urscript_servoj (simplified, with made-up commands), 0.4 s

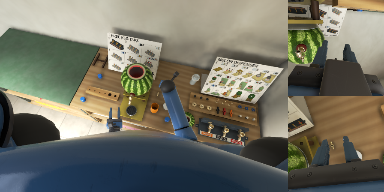R joints -21 0 97 -17 -73 -136, 524 -111 174, 49 -11 -86, -35 -93 -8, 36. L joints -40 -32 80 -113 -57 -52, 337 224 130, 97 19 -12, -17 98 14, 40. Torso joints 839. Base. Camera 88 5 962, 40 4 -91, 9 -100 0
right: servoj([-0.3678, 0.0067, 1.6992, -0.2975, -1.2692, -2.3701])
right: rq_move(158)
left: servoj([-0.6950, -0.5572, 1.4003, -1.9724, -0.9882, -0.9039])
left: rq_move(146)
set_torso([0.839])
set_base([0.000, 0.000, 0.0000])

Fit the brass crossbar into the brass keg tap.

right: servoj([-0.4232, 0.0573, 1.3475, -0.4036, -0.9615, -2.3521])
left: servoj([-0.6916, -0.5587, 1.4022, -1.9749, -0.9858, -0.9031])
set_base([0.000, 0.000, 0.0001])
